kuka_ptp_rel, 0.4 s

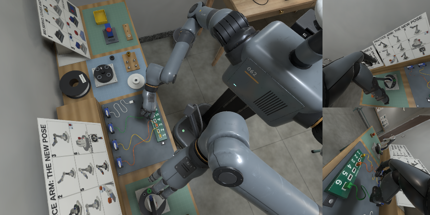R joints -34 50 -6 134 47 -35 -45, 410 -288 97, 43 -13 -89, 52 84 14, 16, tips 17 24 108, 26 68 109, 6 44 75, -13 40 67. L joints 96 48 -59 98 -108 94 -112, 522 -21 462, 0 0 -100, -100 0 0, 96, tips 17 13 122, 29 -106 123, 6 -107 125, -18 -107 121. Torso joints 755. Camera 568 -50 993, -25 -21 -94, -75 66 5

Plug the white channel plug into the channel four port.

R: PTP_REL {A1 9.29, A2 11.83, A3 6.27, A4 -12.86, A5 33.50, A6 -12.33, A7 -6.39}
L: PTP_REL {A1 0.05, A2 -0.04, A3 0.01, A4 -0.07, A5 0.02, A6 0.03, A7 -0.03}
